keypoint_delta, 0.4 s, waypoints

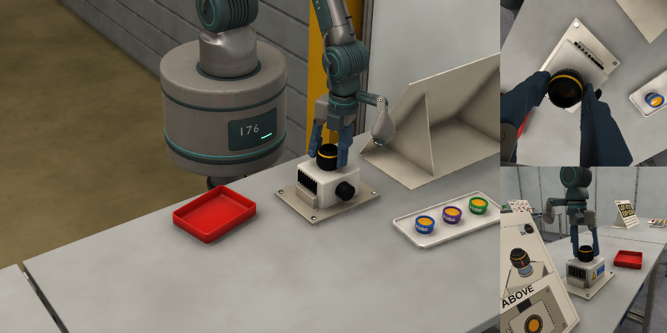R 188 972 1532, -1 100 0, 85 0 -53, 54. Base. Camera 1082, -1 54 84, 100 1 0

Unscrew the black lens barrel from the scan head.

R504496509501500479500500524 B500500500
